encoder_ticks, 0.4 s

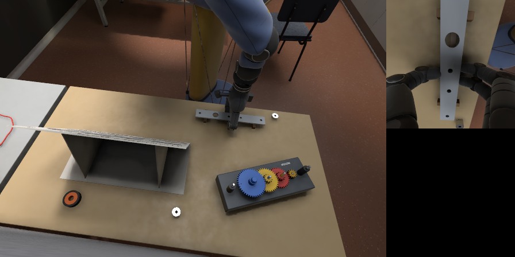R joints -7 112 -38 134 -42 -11 3, 340 -584 833, 0 0 -100, -50 87 0, 33, tips 0 -29 158, 15 26 160, -15 26 160. Torso joints 722. Base. Camera 465 -1059 1472, -29 45 -85, 80 59 4
1974,3323,1615,3572,1573,1920,2079,33,0,-29,158,15,26,160,-15,26,160,722,0,0,2048

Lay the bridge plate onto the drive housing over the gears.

2003,3383,1616,3588,1578,1975,2096,18,0,-20,154,15,17,157,-15,19,157,721,0,0,2048
